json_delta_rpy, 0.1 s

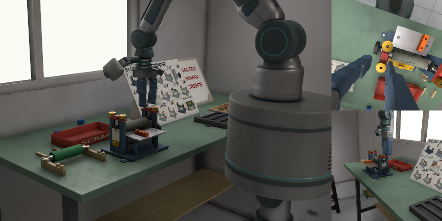R 552 12 165, 0 -1 -100, 7 100 -1, 38. Camera -431 1232 533, 57 -79 -24, -81 -59 2

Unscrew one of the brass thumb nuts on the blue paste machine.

{"arm": {"position": {"x": 3.7, "y": 1.2, "z": -2.5}}}
